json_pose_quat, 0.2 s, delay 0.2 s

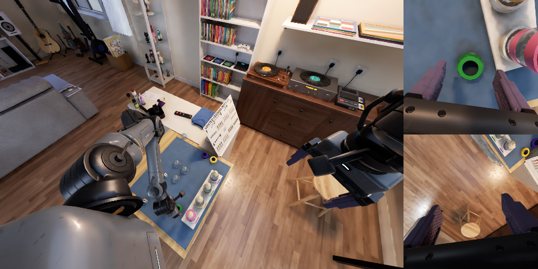R 461 47 1425, 0 0 -100, 0 100 0, 94. L 105 231 847, 16 2 -99, 9 -100 0, 76. Base. Camera 191 66 1737, 25 53 -81, 91 -42 0
{"right": {"position": [0.461, 0.047, 1.425], "rotation": [0.000, 0.000, 1.000, 0.000], "gripper": 0.094}, "left": {"position": [0.105, 0.231, 0.847], "rotation": [0.004, -0.995, -0.046, -0.083], "gripper": 0.076}, "base": [0.000, 0.000, 0.000]}

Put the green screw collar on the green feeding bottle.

{"right": {"position": [0.461, 0.047, 1.424]}, "left": {"position": [0.104, 0.230, 0.830], "rotation": [0.005, -0.994, -0.060, -0.086]}}
